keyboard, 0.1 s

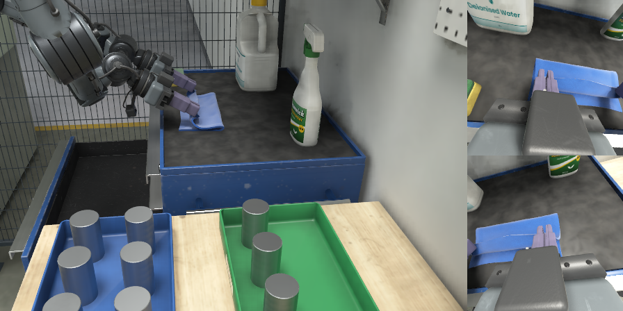R -93 419 1006, 86 50 11, 12 0 -99, 5. L -116 420 1183, 86 50 10, 11 0 -99, 5. Camera 1430, 1 48 88, 100 -2 0

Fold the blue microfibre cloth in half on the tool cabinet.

R> a2 f2 l3 z2 L> a2 f2 l3
